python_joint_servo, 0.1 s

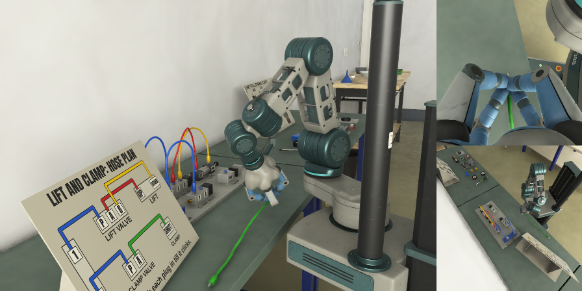R joints 18 -103 8 133 30 72 -86, 305 68 58, 10 -59 -80, -79 44 -42, 6, tips 0 -11 151, 6 0 149, 0 14 153, -14 0 153. Torso joints 545. Base. Camera -464 916 521, 74 -62 -26, -65 -76 -3
arm.servo_j([0.312, -1.800, 0.144, 2.316, 0.523, 1.263, -1.496])
arm.gripper.move(0.006)
arm.move_thumb(0.000, -0.011, 0.151)
arm.move_index(0.006, 0.000, 0.149)
arm.move_middle(0.000, 0.014, 0.153)
arm.move_ring(-0.014, 0.000, 0.153)
torso.move(0.545)
base.move(0.000, 0.000, 0.000)

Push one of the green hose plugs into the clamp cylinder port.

arm.servo_j([0.475, -1.726, 0.015, 2.346, 0.443, 1.181, -1.541])
arm.gripper.move(0.000)
arm.move_thumb(0.000, 0.000, 0.144)
arm.move_index(-0.010, 0.000, 0.138)
arm.move_middle(0.000, -0.013, 0.135)
arm.move_ring(0.012, 0.000, 0.136)
